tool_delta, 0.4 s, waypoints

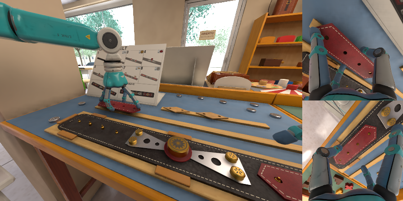R 272 114 75, 0 100 0, 36 0 93, 68, tips 0 -41 123, 96 0 109, 0 41 123, -96 0 108. L -129 166 360, 0 100 0, 38 0 93, 53, tips 0 33 123, 89 0 115, 0 -33 124, -90 0 113. Base. Camera 1059, 0 38 92, 100 0 0

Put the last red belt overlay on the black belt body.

R500500500500500500501t500500500i500500500m500500500r499500500 L494460474500500500485t500496499i504500496m500506499r500500500 B500500500
